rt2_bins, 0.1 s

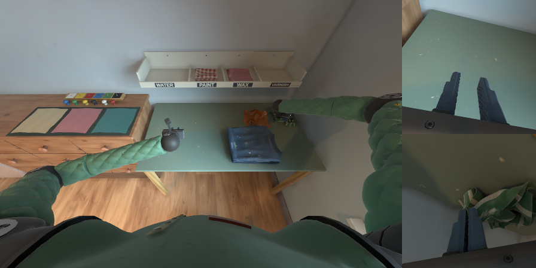R 875 -664 852, 13 -63 -77, 73 58 -35, 2. L 658 154 994, 83 7 -56, 5 -100 -5, 26. Base. Head 0 52. Camera 140 -2 1621, 61 0 -79, 0 -100 0

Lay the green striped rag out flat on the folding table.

0 126 127 131 128 127 126 248 128 128 128 128 128 128 194 128 128 128 128 128
